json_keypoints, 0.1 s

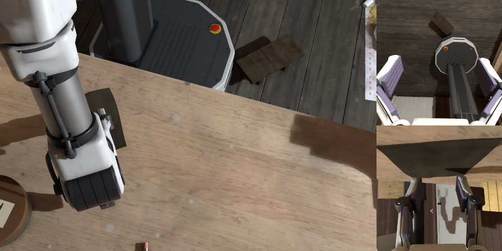R 125 -633 916, -46 58 -67, -78 -62 0, 47. L 680 247 1250, 0 0 -100, 0 -100 0, 96. Camera 392 -875 1558, -13 41 -90, 95 30 0
{"right": {"points": [180.4, -702.0, 996.7, 151.1, -611.8, 915.9, 98.7, -653.5, 916.1]}, "left": {"points": [679.9, 246.8, 1369.9, 679.8, 189.2, 1249.7, 679.8, 305.2, 1250.1]}}

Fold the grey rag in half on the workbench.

{"right": {"points": [178.0, -698.3, 991.6, 148.7, -608.2, 910.8, 96.2, -649.9, 911.0]}, "left": {"points": [680.2, 246.9, 1369.7, 680.2, 189.2, 1249.6, 680.2, 305.2, 1249.9]}}
